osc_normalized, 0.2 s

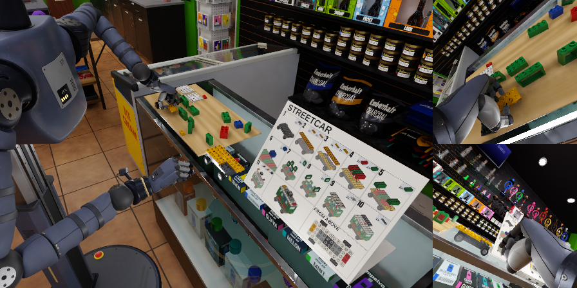R 452 -50 74, 78 37 -50, 45 21 87, 0, tips 21 44 80, 18 47 124, 6 43 74, -10 40 66, -22 39 60. L 331 466 24, 1 0 -100, -84 -54 -1, 14, tips 17 -26 106, 17 -67 108, 6 -44 69, -10 -41 62, -21 -40 56. Base. Camera 511 -748 674, 2 82 -58, 100 -3 0

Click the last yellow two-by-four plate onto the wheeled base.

[0.000, 0.000, 0.000, 0.000, 0.000, 0.000, 1.00, 0.000, 0.000, 0.000, 0.000, 0.000, 0.000, 0.000, 0.000, 0.000, 0.000, 0.000, 0.000, 0.000, 0.000, 0.000, 0.000, 0.003, 0.152, 0.000, 0.000, 0.000, 0.76, 0.000, 0.000, 0.000, 0.000, 0.000, 0.000, 0.000, 0.000, 0.000, 0.001, -0.005, -0.006, 0.000, 0.000, 0.000, 0.000, 0.000, 0.000]
